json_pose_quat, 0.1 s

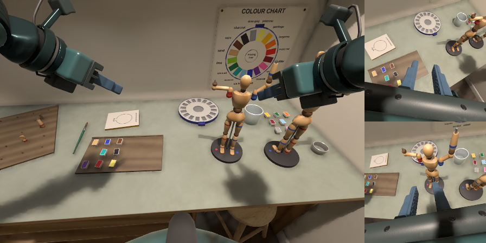R 424 -198 356, 69 19 -70, 26 -96 0, 30. L 449 163 361, 55 -38 -74, -57 -82 0, 29. Base. Head 0 41. Camera 113 -1 547, 75 0 -66, 0 -100 0
{"right": {"position": [0.424, -0.198, 0.356], "rotation": [0.051, -0.915, -0.123, -0.382], "gripper": 0.030}, "left": {"position": [0.449, 0.163, 0.361], "rotation": [0.105, 0.891, -0.279, 0.343], "gripper": 0.029}, "base": [0.000, 0.000, 0.000], "head": [-0.002, 0.720]}

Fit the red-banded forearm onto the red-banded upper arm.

{"right": {"position": [0.424, -0.197, 0.356]}, "left": {"position": [0.449, 0.164, 0.361]}, "base": [0.001, 0.023, 0.003]}
